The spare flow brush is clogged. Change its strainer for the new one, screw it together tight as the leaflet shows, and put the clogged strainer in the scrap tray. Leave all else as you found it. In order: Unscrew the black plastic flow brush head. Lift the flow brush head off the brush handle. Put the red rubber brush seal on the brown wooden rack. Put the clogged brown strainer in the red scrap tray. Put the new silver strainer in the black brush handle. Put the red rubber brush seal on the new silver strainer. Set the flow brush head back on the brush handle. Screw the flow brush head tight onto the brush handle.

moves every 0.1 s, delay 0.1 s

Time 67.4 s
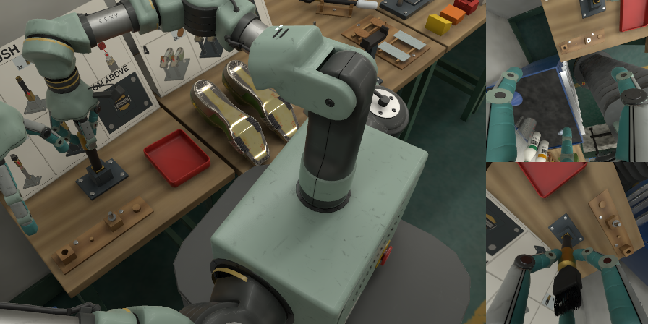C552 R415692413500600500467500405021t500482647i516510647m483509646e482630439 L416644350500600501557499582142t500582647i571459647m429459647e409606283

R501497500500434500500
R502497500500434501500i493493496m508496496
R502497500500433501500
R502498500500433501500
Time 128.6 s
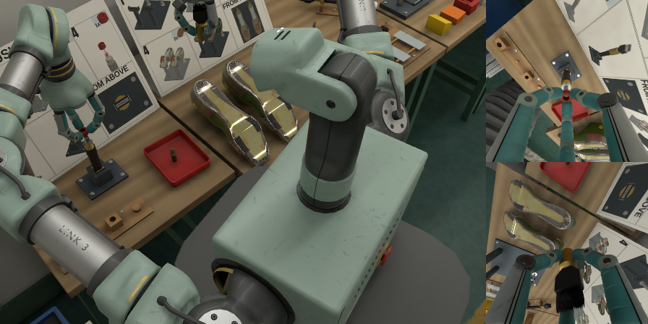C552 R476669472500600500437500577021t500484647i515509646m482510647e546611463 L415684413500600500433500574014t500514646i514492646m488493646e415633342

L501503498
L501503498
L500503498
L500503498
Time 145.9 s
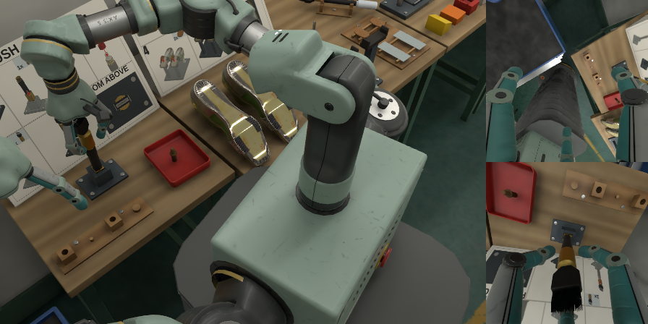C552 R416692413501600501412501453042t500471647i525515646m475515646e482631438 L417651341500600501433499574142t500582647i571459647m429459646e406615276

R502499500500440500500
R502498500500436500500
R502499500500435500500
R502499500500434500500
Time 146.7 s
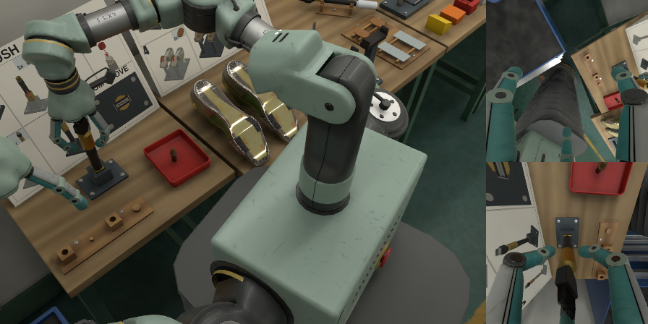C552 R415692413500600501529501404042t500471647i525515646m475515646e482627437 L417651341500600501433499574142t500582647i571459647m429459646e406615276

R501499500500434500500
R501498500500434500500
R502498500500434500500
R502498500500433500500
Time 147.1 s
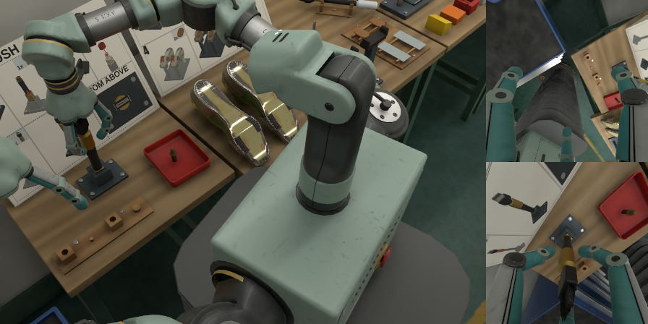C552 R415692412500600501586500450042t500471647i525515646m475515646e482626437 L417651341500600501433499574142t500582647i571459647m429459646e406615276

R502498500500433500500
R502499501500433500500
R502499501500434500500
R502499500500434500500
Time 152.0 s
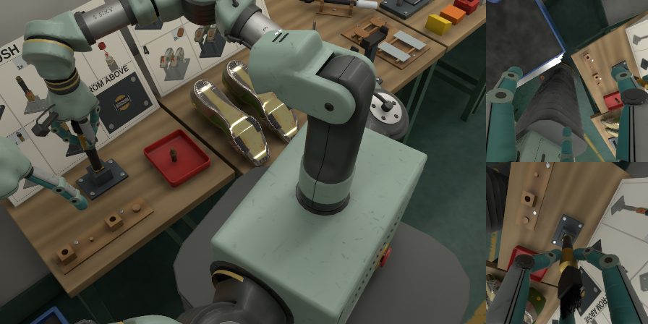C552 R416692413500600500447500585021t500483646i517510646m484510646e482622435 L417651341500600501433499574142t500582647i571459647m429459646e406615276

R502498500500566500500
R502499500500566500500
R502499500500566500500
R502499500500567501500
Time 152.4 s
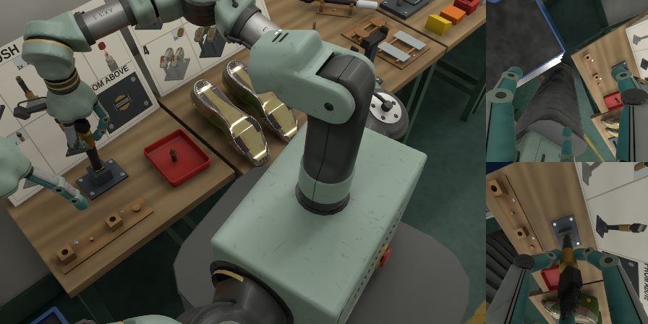C552 R416692412500600500518500598021t500483646i517510646m484510646e482622435 L417651341500600501433499574142t500582647i571459647m429459646e406615276

R502499501500567501500e498508501
R502499501500567500500
R502499501500566500500
R502499500500567500500
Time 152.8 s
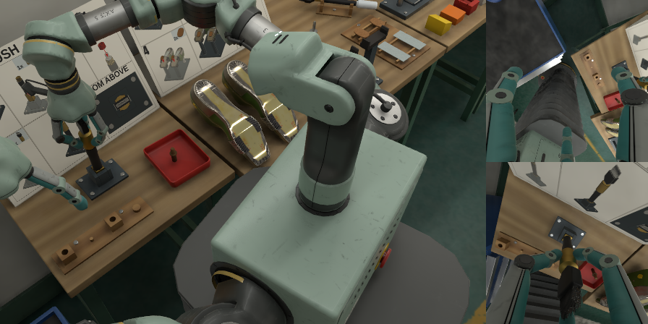C552 R416692412499600500580500560021t500483646i517510646m484510646e482624436 L417651341500600501433499574142t500582647i571459647m429459646e406616276

R501499500500567500500
R502499500500567500500
R502499500500566500500
R502499500500566500500t500507497i492498497m507496497
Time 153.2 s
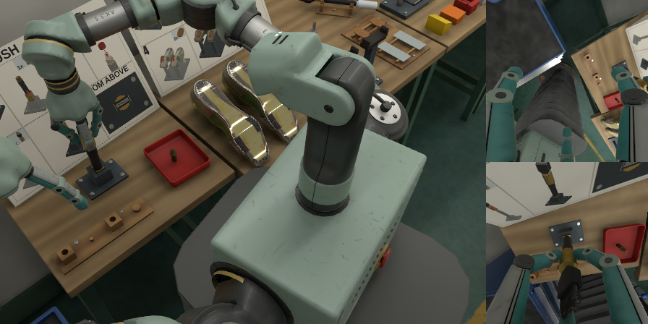C552 R415692412500600500599500489021t500483646i517510646m484510646e482625436 L417651341500600501433499574142t500582647i571459647m429459646e406616276

R502499500500566500500
R502499500500567500500
R502499500500567500500
R502499500500567500500
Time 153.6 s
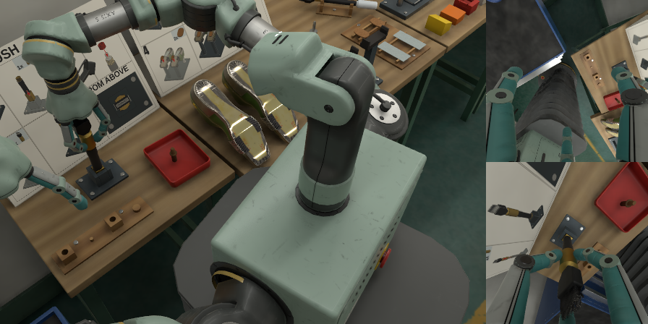C552 R415692413500600500566500425021t500483646i517510646m484510646e482626437 L417651341500600501433499574142t500582647i571459647m429459646e406616276

R502499500501567500500e497510502
R502499500501567500500
R502499499500566501500
R502500500500566501500
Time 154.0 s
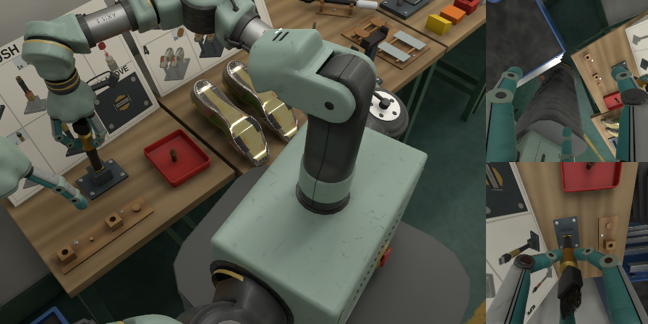C552 R415692413501600501497501400021t500483646i517511646m484510646e482628437 L417651341500600501433499574142t500582647i571459647m429459646e406615276

R502499500500566501500
R501499500500564500500
R501499500500560500500
R501499500500553500500m508497496
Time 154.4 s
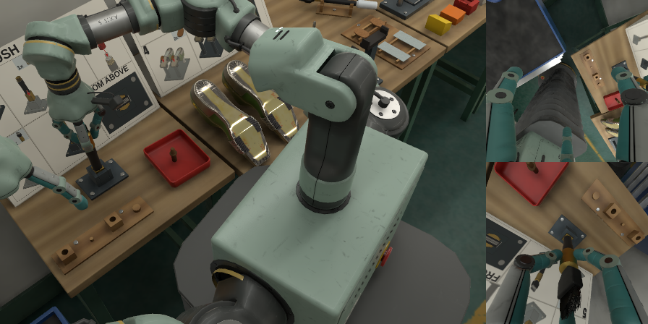C552 R416692413500600501431501427021t500483646i517511646m484510646e482630438 L417651341500600501433499574142t500582647i571459647m429459646e405615276

R501499500500545500500
R502499500500535501500
R502499500500526501500
R502499500500516501500
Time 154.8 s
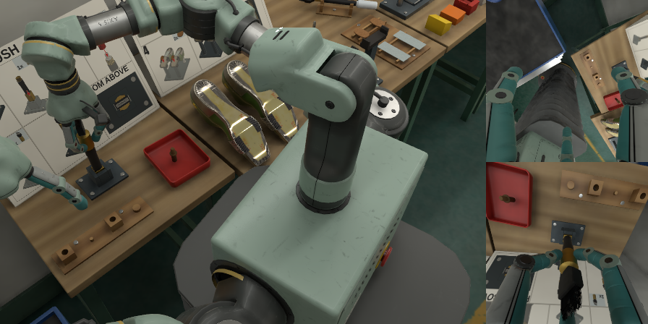C552 R416693413501600500405501468021t500483646i517511646m484511646e481632438 L417651341500600501433499574142t500582647i571459647m429459646e405615276

hold
R501499500500503500500
hold
hold
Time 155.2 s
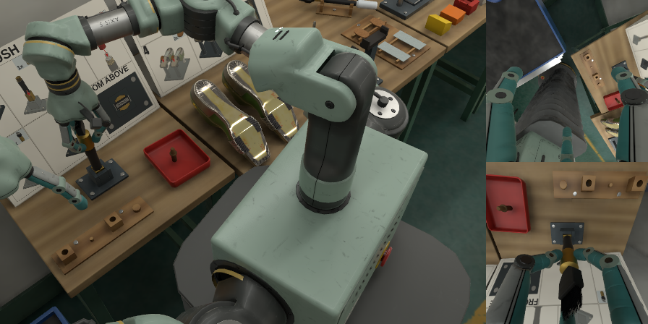C552 R416693413500600500402500478021t500483646i517511646m484511646e482633439 L417651341500600501433499574142t500582647i571459647m429459646e405615276

hold
Rt500503499i496499499m504498499
Rt500499500i499500500m501500500
Rt500498500i501501500m499501500
Rt500497500i502501500m498501500
Rt500496500i503502500m497502500
Rt500491500i507504500m493504500
Rt500492500i506503500m493503500
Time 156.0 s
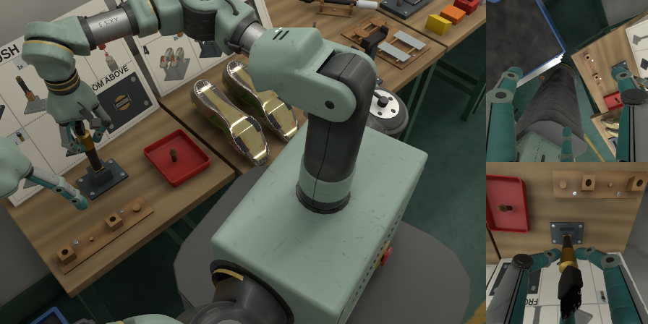C552 R416693413500600500402500478027t500480646i519512647m482512646e482633439 L417651341500600501433499574142t500582647i571459647m429459646e405615276

Rt500494500
Rt500497500m497500500
hold
R502499500500497500500
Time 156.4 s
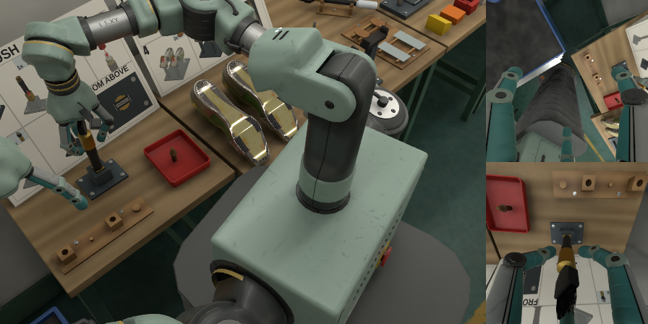C552 R416693413500600500402500478042t500471646i525515647m475515647e482633439 L417651341500600501433499574142t500582647i571459647m429459646e405615276

R502499501500491500500
R502499501500483500500
R502498500500474500500
R502498500500464500500
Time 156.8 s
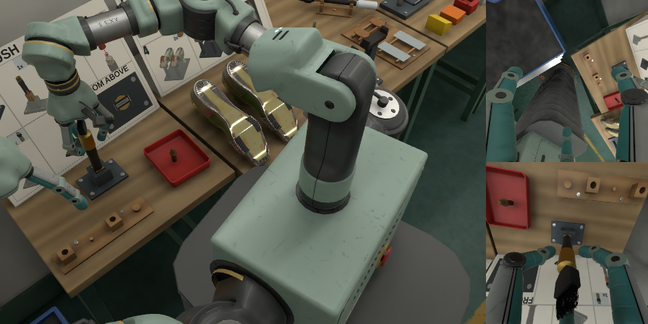C552 R416693413500600500406501467042t500471646i525515647m475515647e482632439 L417651341500600501433499574142t500582647i571459647m429459646e405615276

R502498500500455500500
R502499500500447500500
R502499500500441500500
R502499500500437500500
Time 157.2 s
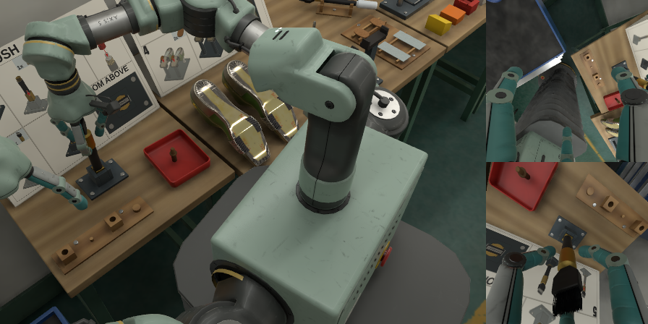C552 R416693413500600501433501426042t500471646i525515647m475514647e482631438 L417651341500600501433499574142t500582647i571459647m429459646e405615276

R501499500500434500500
R501498500500434500500
R501498500500434500500
R502498500500434500500
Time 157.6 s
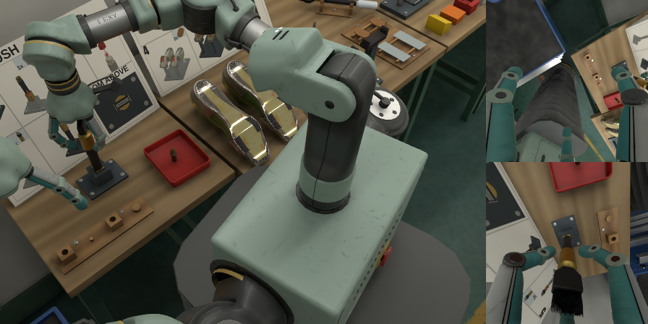C552 R415693413500600501500501400042t500471646i525515647m475514647e482629438 L417651341500600501433499574142t500582647i571459647m429459646e405615276

R502499500500433500500
R502499500500433500500
R502499500500433500500
R502498500500434500500
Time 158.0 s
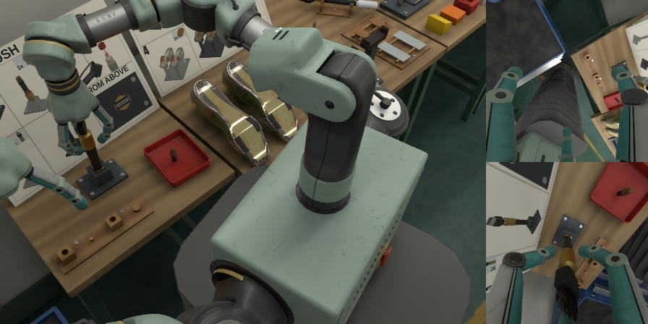C552 R415693412500600501575501433042t500471646i525515647m475514647e482626437 L417651341500600501433499574142t500582647i571459647m429459646e405615276

R502498500500434500500
R502499500500434500500
R502499500500433500500
R502499500500433500500
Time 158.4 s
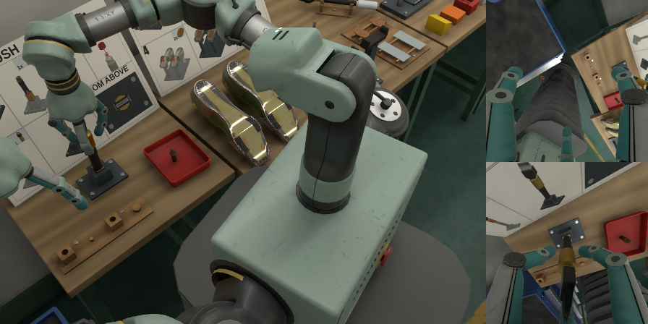C552 R416693412500600500600500492042t500471646i525515647m475514647e482625437 L417651341500600501433499574142t500582647i571459647m429459646e405615276

R502499500500433500500
R502498500500434500500
R502498500500434500500
R502499501500434500500
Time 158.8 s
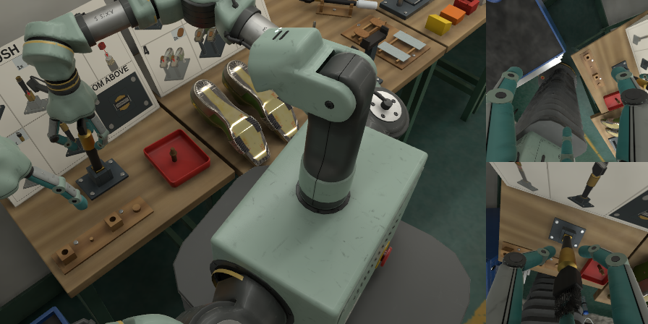C552 R416693412500600500578500562042t500471646i525515647m475514647e482624436 L417651341500600501433499574142t500582647i571459647m429459646e405615276

R501499501500433500500
R501499500500433500500
R501498500500433500500
R502499500500434500500
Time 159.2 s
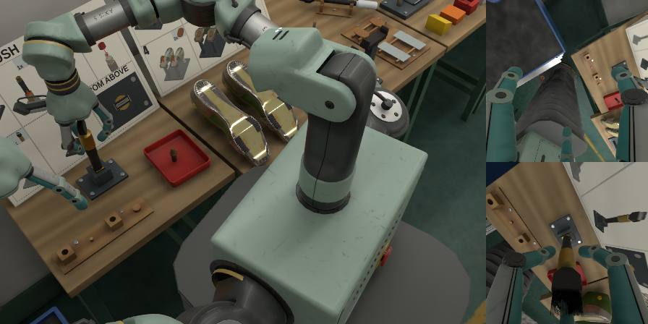C552 R416693412500600500515500599042t500471646i525515647m475514647e482623435 L417651341500600501433499574142t500582647i571459647m429459646e405615276

R502499500500434500500
R502499500500435500500
R502498500500438500500
R502498500500444500500
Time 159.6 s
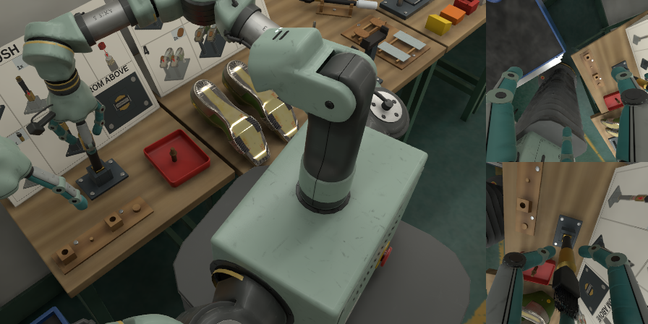C552 R416693413500600500445500583042t500471646i525515647m475514647e482622435 L417651341500600501433499574142t500582647i571459647m429459646e405615276

R502499500500451500500
R502499500500460500500
R502499500500469500500
R501499500500479500500
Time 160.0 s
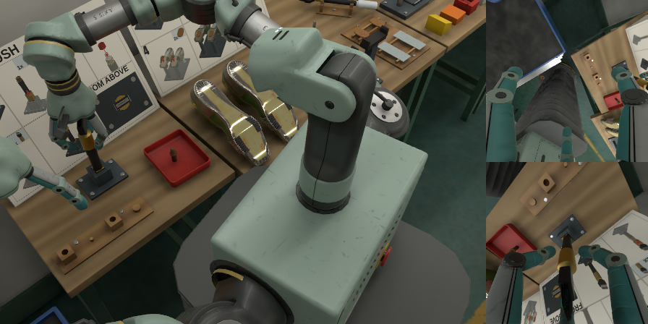C552 R416693413500600500410500543042t500471646i525515647m475514647e482621435 L417651341500600501433499574142t500582647i571459647m429459646e405615276

hold
R502499500500495500500
R502499500
Rt500504500i496497500m504498500
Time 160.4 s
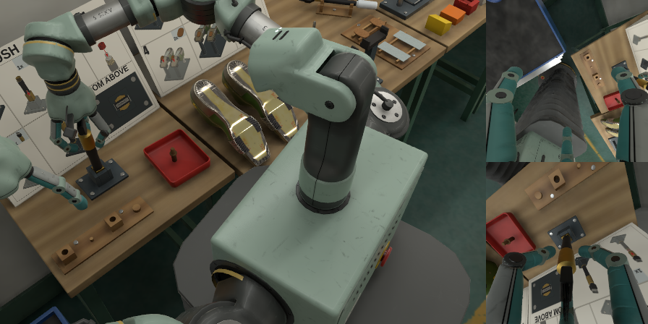C552 R416693413500600500405500530042t500471646i525515647m475514647e482621435 L417651341500600501433499574142t500582647i571459647m429459646e405615276

hold
Rt500504500i496497500m504498500
Rt500504500i495497500m504497500
Rt500504500i495497500m504497500
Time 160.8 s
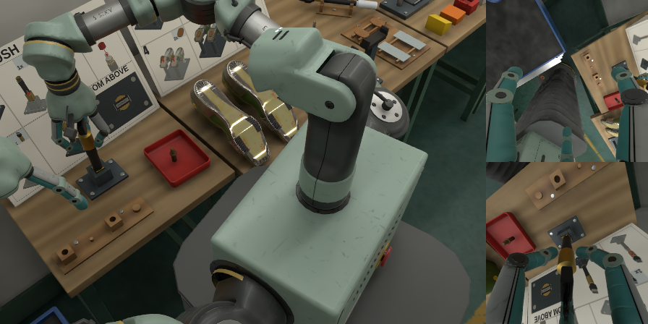C552 R416693413500600500405500530033t500475646i521512647m479513647e482621435 L417651341500600501433499574142t500582647i571459647m429459646e405615276

Rt500504500i495497500m504497500
Rt500504500i495497500m504498500
Rt500504500i495497500m504498500
Rt500502501i499500500m501500500
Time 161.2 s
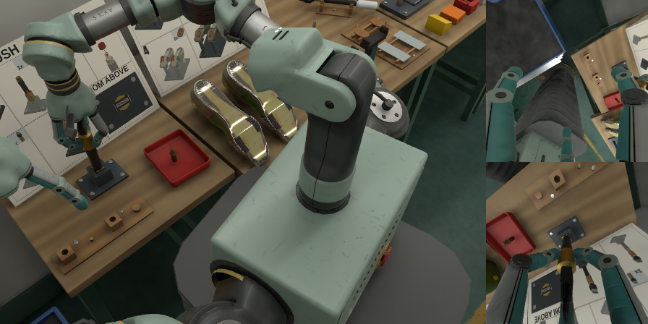C552 R416693413500600500405500530023t500480647i516509648m482510647e482621435 L417651341500600501433499574142t500582647i571459647m429459646e405615276

Rt500502499i495497497m505497498
Rt500506497i491495495m509495495
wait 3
R502498500500506500500
R502498501500513500500
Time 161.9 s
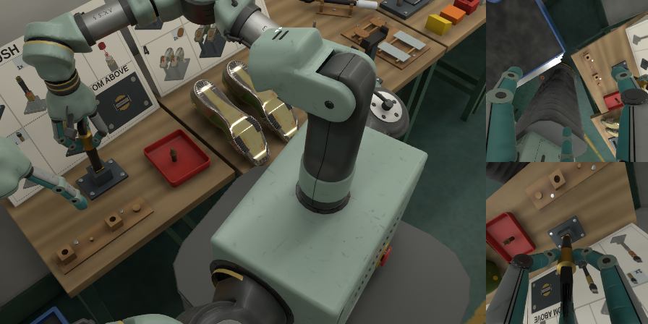C552 R416693413500600500405500530021t500481646i515509647m484509646e482621435 L417651341500600501433499574142t500582647i571459647m429459646e405615276

R502498501500523500500
R502499500500531500500
R502499500500541501500
R502499500500549501500
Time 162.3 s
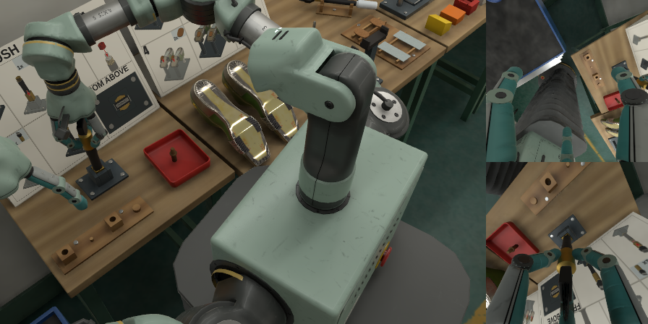C552 R416693413500600500413500549021t500481646i516508647m484510646e482621435 L417651341500600501433499574142t500582647i571459647m429459646e405615276

R502499500500556501500
R502499500500561500500m507494497
R502499500500565500500
R502499500500566500500
